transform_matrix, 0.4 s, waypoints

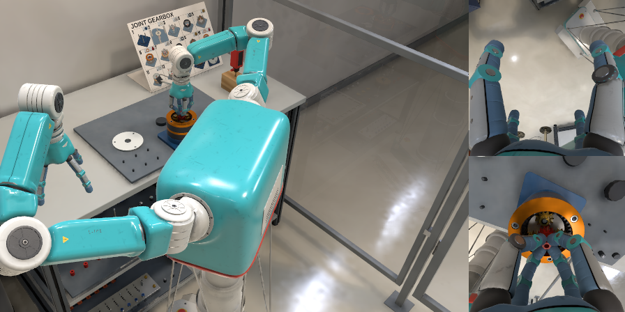R 315 -381 988, 1 0 -100, -75 -66 0, 7, tips 0 -10 123, 10 0 122, 0 10 122, -10 0 122. L 322 270 1204, 0 0 -100, 0 -100 0, 126, tips 0 73 123, 73 0 123, 0 -73 123, -73 0 123. Base. Camera -266 888 1947, 21 -74 -64, -94 -33 6
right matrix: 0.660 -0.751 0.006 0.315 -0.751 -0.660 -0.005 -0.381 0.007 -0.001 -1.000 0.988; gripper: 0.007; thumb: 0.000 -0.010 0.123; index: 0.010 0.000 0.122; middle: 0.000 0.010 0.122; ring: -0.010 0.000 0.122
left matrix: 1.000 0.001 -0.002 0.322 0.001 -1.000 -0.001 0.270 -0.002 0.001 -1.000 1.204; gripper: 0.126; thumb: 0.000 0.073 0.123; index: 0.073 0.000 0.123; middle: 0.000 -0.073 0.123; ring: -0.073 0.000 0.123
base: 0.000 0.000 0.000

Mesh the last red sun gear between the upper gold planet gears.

right matrix: 0.647 -0.763 -0.014 0.316 -0.763 -0.647 -0.011 -0.381 -0.001 0.017 -1.000 0.985; gripper: 0.000; thumb: 0.000 -0.001 0.118; index: -0.002 -0.001 0.116; middle: 0.000 -0.002 0.116; ring: 0.001 -0.001 0.116
left matrix: 1.000 0.001 -0.001 0.321 0.001 -1.000 0.000 0.270 -0.001 0.000 -1.000 1.204
